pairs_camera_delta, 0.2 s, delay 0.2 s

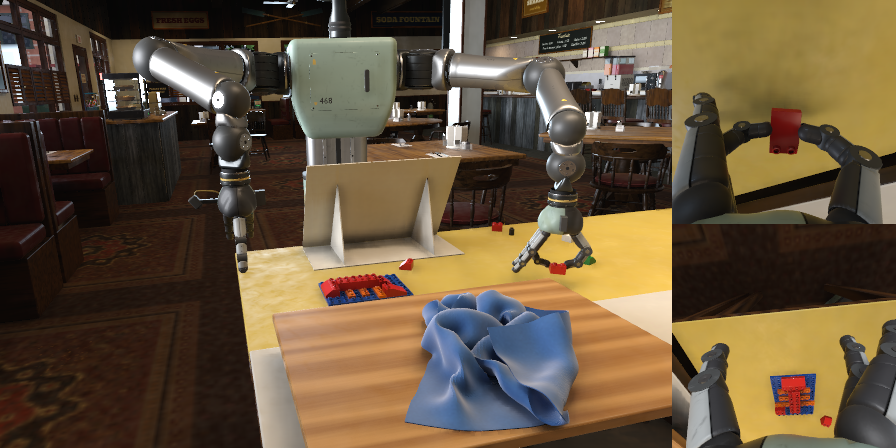R -198 61 1049, 3 96 26, -21 -25 95, 126, tips 0 -76 145, 23 102 129, 0 73 147, -23 102 129. L 501 99 1135, 3 96 26, 96 5 -28, 26, tips 0 24 129, 23 -85 143, 0 -20 130, -23 -87 141. Base. Camera 450, -3 -96 -26

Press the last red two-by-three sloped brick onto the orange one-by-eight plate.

R: position x=+0 y=+0 z=+0 thumb thumb_x=+0 thumb_y=+1 thumb_z=+0 index index_x=+0 index_y=+0 index_z=+0 middle middle_x=+0 middle_y=+0 middle_z=+0 ring ring_x=+0 ring_y=+0 ring_z=+0 | L: position x=-2 y=-7 z=-2 grip=-15 thumb thumb_x=+0 thumb_y=-6 thumb_z=-2 index index_x=+0 index_y=-5 index_z=-3 middle middle_x=+0 middle_y=+7 middle_z=-3 ring ring_x=+0 ring_y=-3 ring_z=-2 | base forward=+0 left=+0 turn_left=+0.0
